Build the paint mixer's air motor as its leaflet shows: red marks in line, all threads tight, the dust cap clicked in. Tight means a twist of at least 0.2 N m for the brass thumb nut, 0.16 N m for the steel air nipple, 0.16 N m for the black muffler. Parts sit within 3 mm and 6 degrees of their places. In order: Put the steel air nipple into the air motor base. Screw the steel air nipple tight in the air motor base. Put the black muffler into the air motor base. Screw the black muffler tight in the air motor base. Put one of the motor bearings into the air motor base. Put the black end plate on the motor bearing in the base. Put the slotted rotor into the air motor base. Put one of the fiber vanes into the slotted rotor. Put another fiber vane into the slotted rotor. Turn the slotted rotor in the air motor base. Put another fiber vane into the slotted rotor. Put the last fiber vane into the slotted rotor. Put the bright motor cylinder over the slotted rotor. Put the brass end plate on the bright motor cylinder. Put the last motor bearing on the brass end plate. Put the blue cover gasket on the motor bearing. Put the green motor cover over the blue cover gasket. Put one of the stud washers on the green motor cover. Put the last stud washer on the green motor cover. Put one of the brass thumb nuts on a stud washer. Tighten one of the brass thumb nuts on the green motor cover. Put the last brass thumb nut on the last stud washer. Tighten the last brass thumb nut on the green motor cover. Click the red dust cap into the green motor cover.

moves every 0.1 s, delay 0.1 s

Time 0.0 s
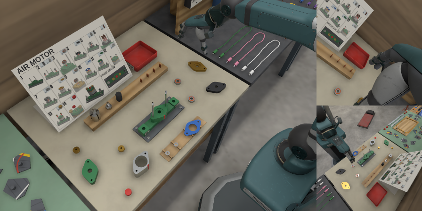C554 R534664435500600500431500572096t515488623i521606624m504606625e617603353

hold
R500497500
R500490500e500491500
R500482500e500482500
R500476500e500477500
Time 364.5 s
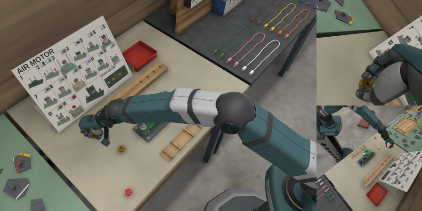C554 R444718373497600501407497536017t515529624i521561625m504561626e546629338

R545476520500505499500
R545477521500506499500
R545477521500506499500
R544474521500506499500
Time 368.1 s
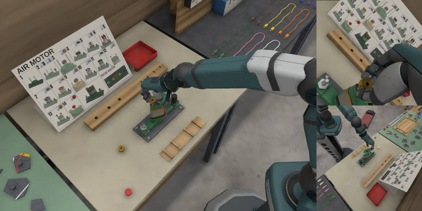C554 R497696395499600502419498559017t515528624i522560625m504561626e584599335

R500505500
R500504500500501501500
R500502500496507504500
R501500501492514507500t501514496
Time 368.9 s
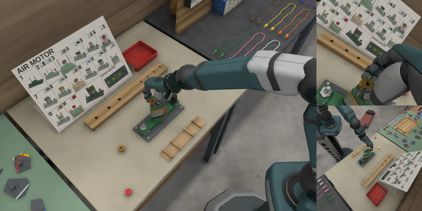C554 R497698396485598491436497577017t514528624i521560625m504561625e584599335

R503501502492518514500t503514496i499494498m500493498
R503501501493516513500t503511498i499496499m500494499
R502500501496510508500t502512497m500495499
R501500500498504503500i500494498
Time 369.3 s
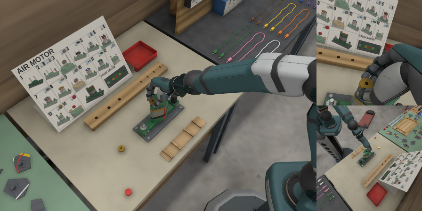C554 R497698396464592486458497591017t515528624i521560625m504561625e586598335

R500500500t502514496i500493498m500494498
Rt501512497i500495498
Rt501509498i500496499m500496498
R500499500t500503500i500499500m500499500
R499498499500499498500t500499500i500501500m500501500
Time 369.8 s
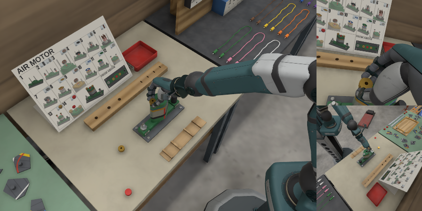C554 R497698396461591486461498592017t516528624i521560625m504561626e586598335

R497497500500491489500t500497500i500503500m500503500
R494497500500482478500t500500499i499500500m501500500
R491496501500474471500t500499500i500502500m500501500
R491497501499468469500t500495500i500506500m500508500
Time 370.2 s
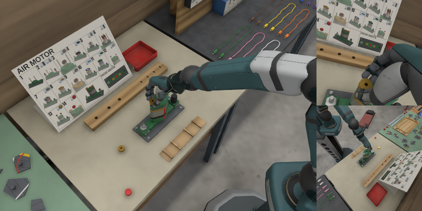C554 R497697396483597481447507584022t516526624i521562625m504563626e582600337

R491497499498464470500t500494500i500508500
R492498498497462472500t499497499i500505500m500505499
R494499498495461474500t500502500
R495499497493459476500t500503500
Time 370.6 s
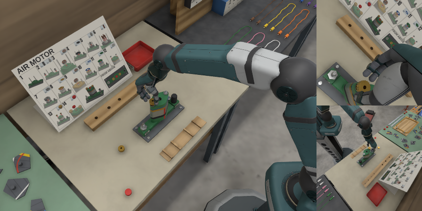C554 R495696396533593483421537548034t515521624i521569625m504570625e569611345

R497499495493457480500t500507499i500497499m500498499
R499500494494454486500t500501500i499500500m501500500
R502500493497450492500t500506499i500497499m500498500
R503500492499446497500t500510498i500494499m500497500
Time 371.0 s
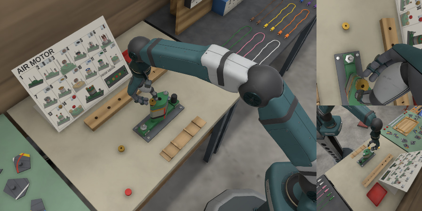C554 R495695395559580507420559492028t515525624i521568625m504569625e560620348

R505499492500444499500t501515497i500491498m500495499
R506500493500444500500t500497501i500502501m500501500
R508500495500444500500
R508500498500444500500t499490502i500507502m500503501
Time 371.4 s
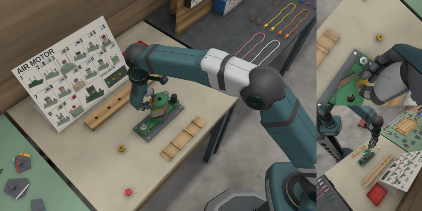C554 R497695394542580543444560443013t516536622i521562624m504565624e562616345

R509499499500444500500
R508499500500444499500i500501500
R508501502500443499500
R508503503500444500500t500505500i500494500m500495500
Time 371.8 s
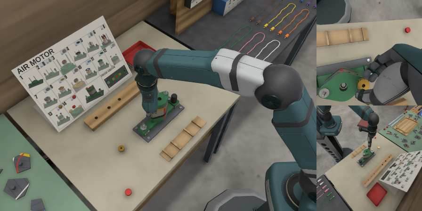C554 R498695394499580561501561420027t515526624i521569626m504568625e567610341

R507504504500450500500
R506503504500460500500i500494500m500495500
R503502503500476500500t500504500i500494500m500495500
R501501501500493500500t500503500i500494500m500495500
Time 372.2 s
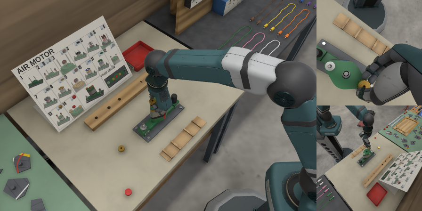C554 R499696395460580546553561440018t515530624i521563626m504564625e572606340

R498500498500513500500t500503500i500499500m500500499
R495500497500530500500t500504500i500500499m500501499
R492501496500545500500t500504500
R491501496500554500500t500504500
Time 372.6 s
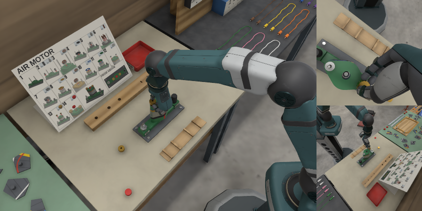C554 R499696395466580550545561435013t515534624i521561626m504562625e571607340

R491500498500557500500t500500499i500499500
R491500500500558500500t500505498i500494499m500498500
R491501502500558500500
R491501504500558500500
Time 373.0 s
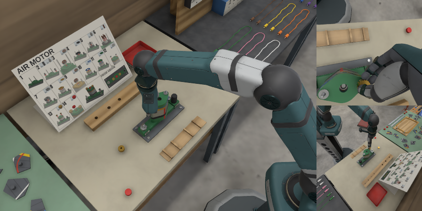C554 R498696394517580558478560423009t515537623i522561626m504562625e564613343

R492501505500558500500
R493501507500558500500i499498499
R495500509500559501500t501503499i499498499
R496500510501559501500
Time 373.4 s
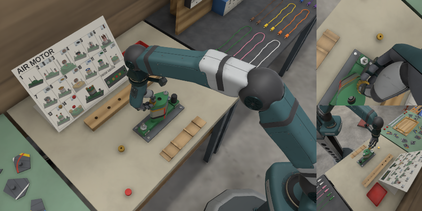C554 R496696394551580532433561457007t515538623i522558625m504562625e560619347

R498500510500558501500
R501500510500558500500m500498499
R503501510500558500500t500502500
R505501510500558500500
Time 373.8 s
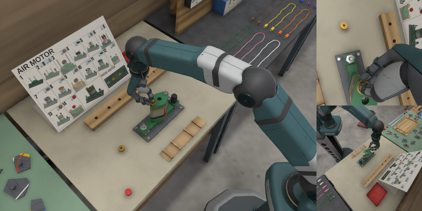C554 R495696396558580484423560521006t515539623i521558625m504562625e559622351

R507501508500558500500
R509502507500558500500
R510502505500558500500
R511502502500558500500
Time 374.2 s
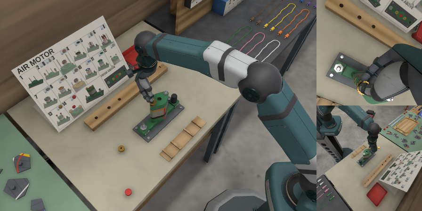C554 R495696398528580446463560570006t515539623i521558625m504561625e563620353

R512501500500558500500
R512501498500558500500
R510501496500558500500
R509501495500558500500
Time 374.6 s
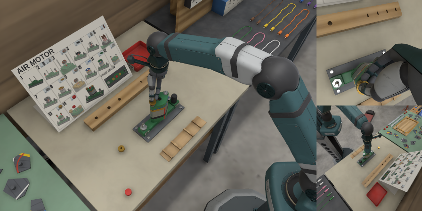C554 R497696399480580443526560575005t516539623i521558625m504561624e569613350

R508501493499558500500
R507502491499558500500
R505502490499558499500
R503501490499557499500
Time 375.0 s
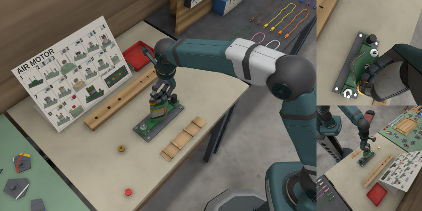C554 R499696398444579477573561532005t515539623i521558625m504561624e574607345

R500501491499551499500
R499501493500541500500
R499501496500524500500
hold
